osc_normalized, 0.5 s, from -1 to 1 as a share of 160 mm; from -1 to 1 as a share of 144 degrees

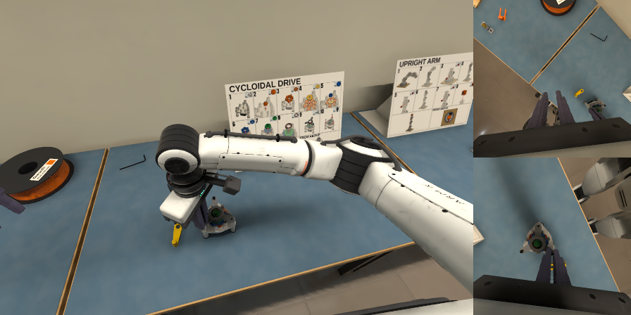R 371 44 99, 0 0 -100, -84 54 0, 6. L 329 311 305, 0 0 -100, 82 -58 0, 21. Base. Head -9 48. Camera 148 -12 575, 66 -10 -74, -15 -99 0

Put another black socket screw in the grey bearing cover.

[0.000, 0.010, 0.000, -0.001, -0.002, -0.415, 0.94, 0.000, 0.000, 0.000, 0.000, 0.000, 0.000, 0.67, 0.000, 0.000, 0.000, 0.000, 0.000]
